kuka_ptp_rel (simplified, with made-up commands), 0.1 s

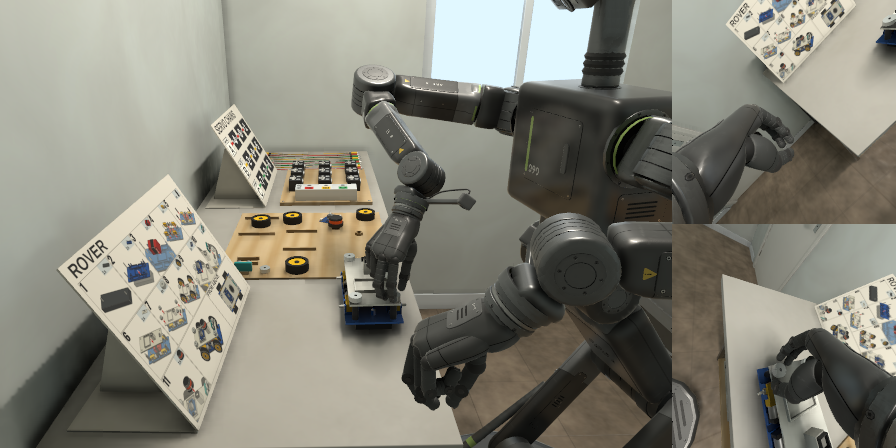R joints 100 22 -115 121 47 -52 76, 370 30 88, 0 -2 -100, 74 67 -1, 31, tips 15 24 124, 24 69 126, 6 70 125, -10 40 65, -21 38 59. L joints 115 85 -119 111 90 -48 0, 428 382 151, 0 0 -100, -91 42 0, 5, tips 15 -37 124, 24 -56 125, 6 -57 125, -10 -40 66, -22 -39 60. Torso joints 333. Base. Camera 641 809 551, -18 -91 -38, -98 20 0

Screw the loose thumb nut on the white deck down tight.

R: PTP_REL {A1 2.67, A2 -0.74, A3 -3.14, A4 -2.15, A5 7.44, A6 7.46, A7 -11.54}
L: PTP_REL {A1 0.06, A2 0.02, A3 0.04, A4 0.00, A5 0.05, A6 -0.08, A7 -0.03}
L: GRIP(5.3)
